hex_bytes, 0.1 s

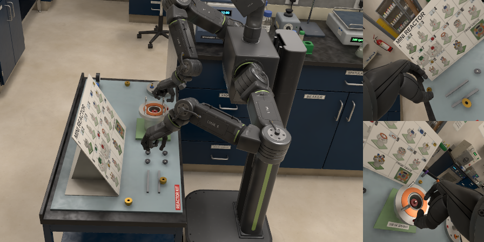R 4 969 1521, -1 100 0, -96 -1 29, 15, tips 14 20 90, 14 59 91, 5 37 62, -8 34 55, -17 33 50. L -15 939 1172, 0 100 0, 100 0 4, 31, tips 13 -17 105, 20 -61 105, 5 -61 106, -9 -34 56, -18 -33 50. Base. Camera 1146, 5 57 82, 100 -8 0

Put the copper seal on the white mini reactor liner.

7FE7FE7F3800800800CFA8008008008008008008008008008008008008008008008008008008008008009C3800800800800800800800800800800800800800800800800800800
